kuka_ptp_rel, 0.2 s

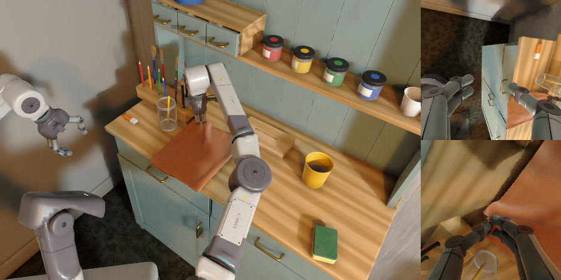R joints 129 36 -80 49 -102 96 11, 853 -343 871, 23 -8 -97, -97 -1 -23, 0, tips 0 -8 146, 12 7 148, -12 7 147. L joints 137 34 -80 81 -79 92 5, 699 76 961, 24 -25 -94, 66 -67 34, 61, tips 0 39 145, 12 -38 147, -12 -39 147. Torso joints 26. Camera -78 -240 1727, 68 -11 -72, -14 -99 2

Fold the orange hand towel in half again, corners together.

R: PTP_REL {A1 -0.34, A2 -1.07, A3 -0.10, A4 -2.10, A5 -0.23, A6 -0.75, A7 -0.96}
L: GRIP(60.3)
